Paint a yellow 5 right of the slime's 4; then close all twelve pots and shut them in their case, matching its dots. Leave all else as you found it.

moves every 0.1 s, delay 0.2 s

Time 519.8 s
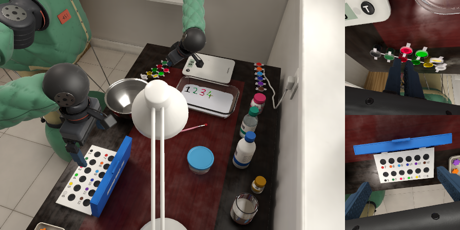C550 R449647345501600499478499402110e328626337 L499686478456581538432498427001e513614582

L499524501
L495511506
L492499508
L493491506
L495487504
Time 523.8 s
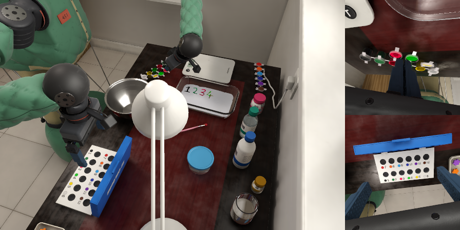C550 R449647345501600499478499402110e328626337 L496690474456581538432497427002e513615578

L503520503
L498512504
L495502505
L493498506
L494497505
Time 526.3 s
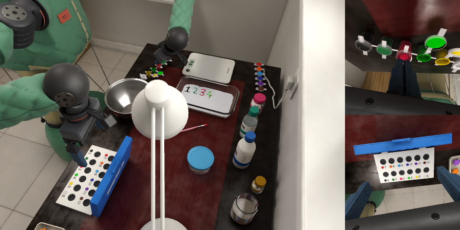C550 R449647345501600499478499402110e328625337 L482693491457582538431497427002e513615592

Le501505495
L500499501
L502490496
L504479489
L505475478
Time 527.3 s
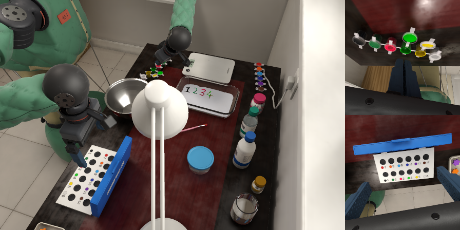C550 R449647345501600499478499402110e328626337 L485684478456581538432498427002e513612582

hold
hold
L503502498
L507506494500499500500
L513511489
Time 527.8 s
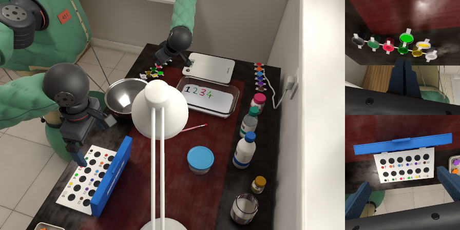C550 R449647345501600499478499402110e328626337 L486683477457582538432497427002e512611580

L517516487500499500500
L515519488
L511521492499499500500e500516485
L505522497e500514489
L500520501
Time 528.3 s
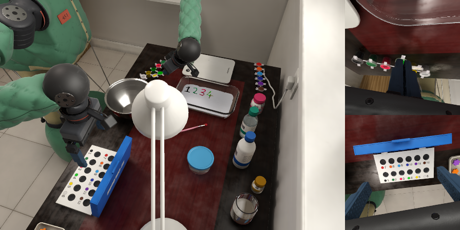C550 R449647345500600499478499402110e328626337 L493692470455581538433497426002e513617574

L497510503
L495503505
L494499506
L494498506
L495492504
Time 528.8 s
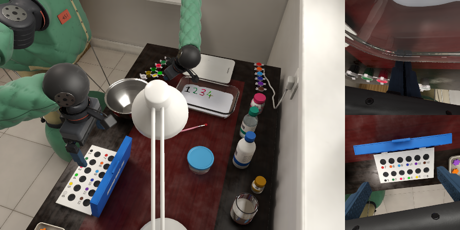C550 R449647345501600499478499402110e328626337 L493699471455582537433497426002e513621573

L497487503
L497485504
L495485505
L493486506
L492489507
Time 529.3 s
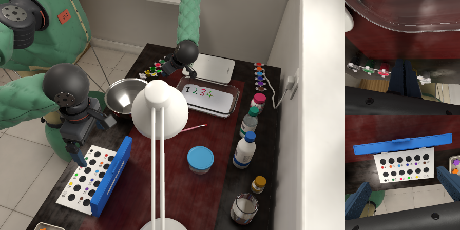C550 R449647345501600499478499402110e328626337 L491694473455582537433497426002e513619576

L491492509
L490494510e500498503
L489496511e500498503
L488497511e500499503
L489498511
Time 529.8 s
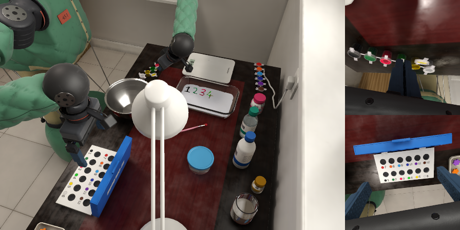C550 R449647345501600499478499402110e328626337 L486690477455582537433497426002e513615580

L489498511
L489499511
L489501510
L489503510
L489505510
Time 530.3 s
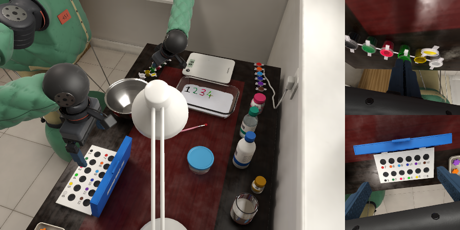C550 R449647345501600499478499402110e328626337 L480690483455582537433497426002e513614585

L491505508
L494505505
L497506503
L499506501
hold
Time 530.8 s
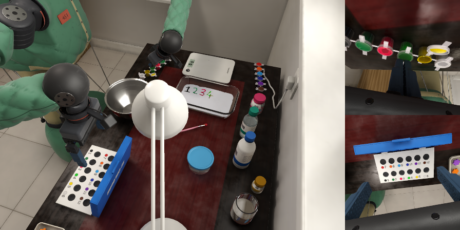C550 R449647345501600499478499402110e328626337 L476693486455582537433497426002e513616588

L500500500
L502490496
L505479489e498489486
L506476479e498490478
L505479472e498495471
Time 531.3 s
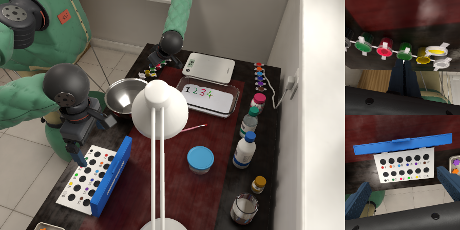C550 R449647345500600499478499402110e328626337 L477692484455581537433497426002e513616587

L504486475e498499472
L503490482e498500477
L501494491
hold
hold
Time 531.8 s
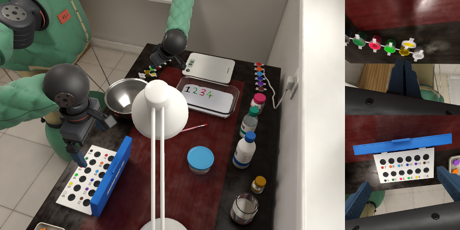C550 R449647345500600499478499402110e328626337 L480684472455581537433497426002e512611576

hold
L505504495
L511511489500501500500
L515519484500502500500
L517525482500502499500
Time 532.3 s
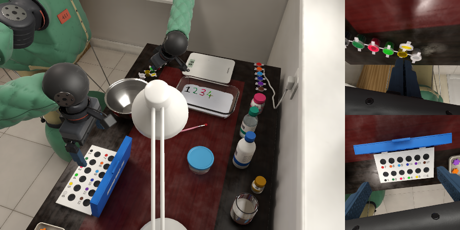C550 R448647345501600499478499402110e328626337 L481685470455582537433497426002e512612575

L510526489500502499500
L501524498e499515487
L496515504
L494505506
L494499506
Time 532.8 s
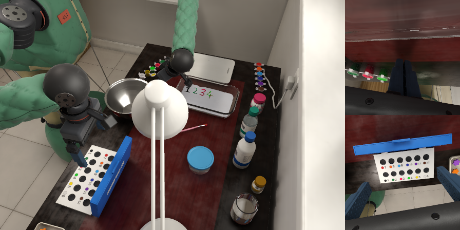C550 R449647345501600499478499402110e328626337 L487699465457581539431497428002e512620566

L494497505
L495492504
L496486503
L495483504
L493483506
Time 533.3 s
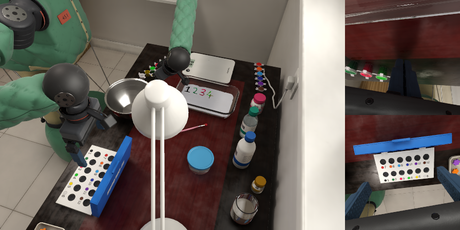C550 R449647345501600499478499402110e328626337 L484697467457582538431497428002e512620568

L492486508
L491489510
L490493511e500496503
L489496511
L488496511
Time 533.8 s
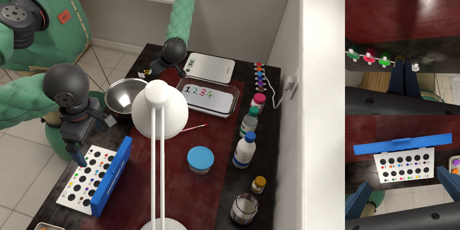C550 R449647345501600499478499402110e328626337 L480690470457582538431497428002e512616572

L489497511
L489498512
L488500512
L488502511
L488503511
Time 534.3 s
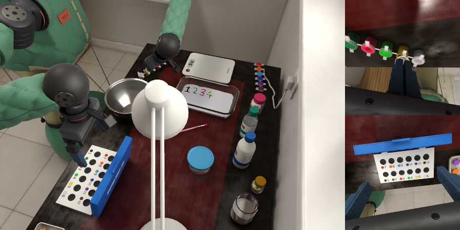C550 R449647345501600499478499402110e328626337 L474690476457582538431497428002e513614577

L491505510
L493506508
L496506505
L497506502
hold
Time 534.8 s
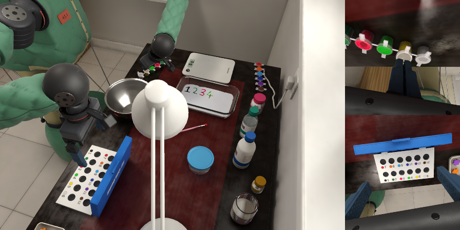C550 R449647345501600499478499402110e328626337 L469693481457582538431497428002e513616580

L499499501
L500489501e499495496
L500482500e499491498
L500486500e499495496
hold
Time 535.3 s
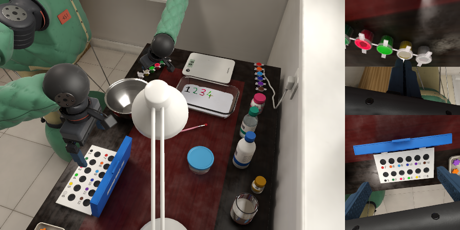C550 R449647345501600499478499402110e328626337 L469692481457582538431497428002e513615580

L499498501
hold
R500498502 L499496501
R501498508500503500500 L497485505
R504498517500507500500 L494471511499499498513
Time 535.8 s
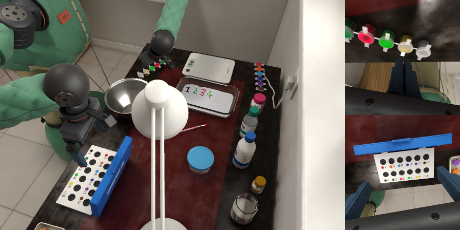C550 R449647345501600499478499402110e329626337 L469689480457582538431497428002e513613581

R507499532500513500500 L486463523498496495500
R510501547500518500500 L477462535498495493527e494468532
R513502559500522500500 L474463542497494493500e492468540
R515502562500525500495 L474466542497494493521e490471540
R518503565500527500500 L473466543497493492500
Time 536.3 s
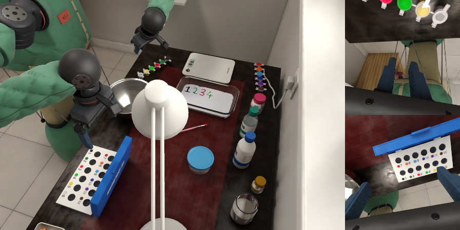C550 R453648362500600499457499410110e335629336 L462673492462586534435501424029e511602592

R520503564500526500490e556524498 L473467543497493492516
R519503565500526500500 L472466544497493492500
R516502565500526500495 L471467543497493493506
R515504566501527500500 L473467541497493494500
R516505566501527500495 L479471535497494494500
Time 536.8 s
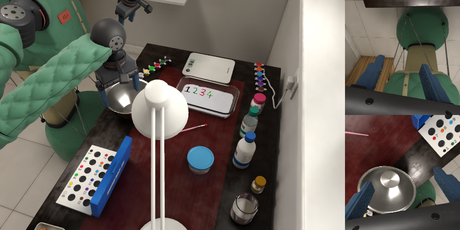C550 R462650397499600498419498441095e362640335 L447656515472593524445505416066e503585617

R517506565500527500500 L488482521e487487522
R517508563500526500494 L495493507
R517509561501526499500
R517510562501527499495e561509526
R517510563500526500500e556489524
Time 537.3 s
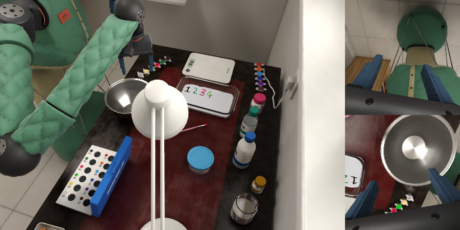C550 R471654432499600498401498487084e397650343 L440646526477595519451505413066e494575633

R516509560500525500493e548470522
R516508563500526499500e549472524
R516509563501526499494e548467528
R517512564501526500500e548459531
R516514559501525499500e545474535
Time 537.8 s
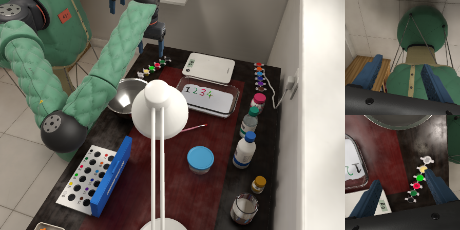C550 R481661467498600499407499536066e427643356 L440646526477595519451506413066e494575633

R512516549501521499500e538498533
R510515537501516499500e529506528
R505510522501510499500e516507515
Re505504505
R499499500
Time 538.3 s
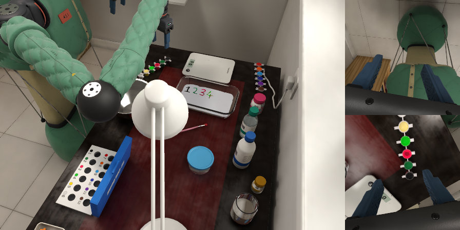C550 R488669494498600499427499569066e450632374 L440646526477595519451505413066e494575632

hold
R500498500
hold
R500499500
R500500499
